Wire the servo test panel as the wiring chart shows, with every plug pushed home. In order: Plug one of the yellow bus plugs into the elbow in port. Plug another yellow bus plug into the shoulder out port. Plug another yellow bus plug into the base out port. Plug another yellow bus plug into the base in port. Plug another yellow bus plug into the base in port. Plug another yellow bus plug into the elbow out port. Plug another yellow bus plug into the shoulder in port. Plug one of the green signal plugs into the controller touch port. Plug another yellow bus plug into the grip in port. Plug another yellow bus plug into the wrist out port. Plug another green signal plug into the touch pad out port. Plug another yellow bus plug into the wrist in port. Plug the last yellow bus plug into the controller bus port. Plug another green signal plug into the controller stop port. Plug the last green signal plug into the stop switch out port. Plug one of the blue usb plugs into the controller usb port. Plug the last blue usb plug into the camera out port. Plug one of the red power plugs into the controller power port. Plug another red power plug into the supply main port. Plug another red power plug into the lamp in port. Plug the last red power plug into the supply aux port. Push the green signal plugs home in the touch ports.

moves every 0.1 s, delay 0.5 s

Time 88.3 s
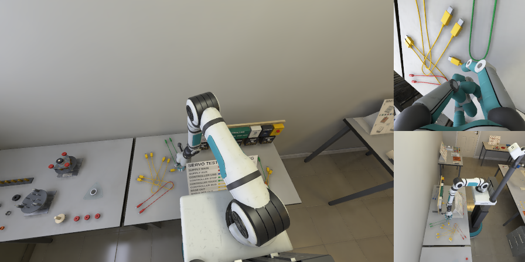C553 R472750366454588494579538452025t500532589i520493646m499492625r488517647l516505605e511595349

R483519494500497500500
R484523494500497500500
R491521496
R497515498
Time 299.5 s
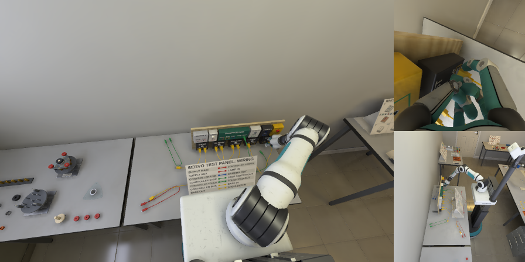C553 R644749412495588548454540421027t500532586i523492645m496490625r486516643l518506602e606612336

hold
R500500495501501500500i499500500
R501502491501502501500
R502503488502502502500
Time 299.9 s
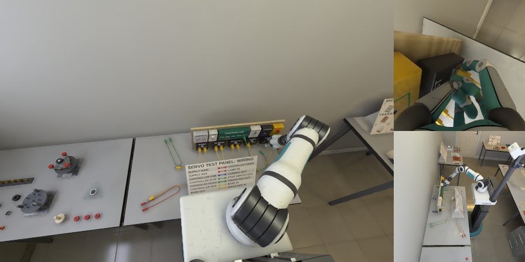C553 R644749412495588548454541421029t500533586i521493646m496490624r486518646l518506602e606612336

R501504488502502502500
R501503490502501501500
R500502493501501501500
hold
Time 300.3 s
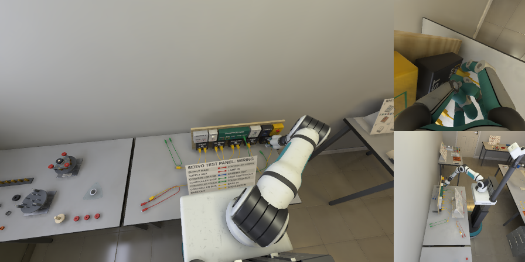C553 R644749411496587548453541422027t500532586i520494647m496490625r488516646l518506602e606612336

hold
hold
hold
R499499498501500500500
